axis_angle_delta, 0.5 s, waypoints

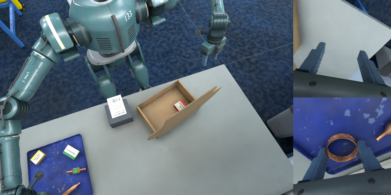R 532 -605 20, 18 -10 -98, 47 88 0, 54. L 346 384 179, 20 2 -98, -9 100 0, 60. Base. Camera 656 -146 876, -37 19 -91, 48 87 -1

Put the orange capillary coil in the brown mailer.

right position: -0.3 1.8 4.8; rotation: -0.98 -0.12 -0.13 0.1; gripper: 4.6
left position: 0.0 -0.1 0.0; rotation: -0.60 -0.77 0.22 0.3
base: 0.0 0.0 0.0
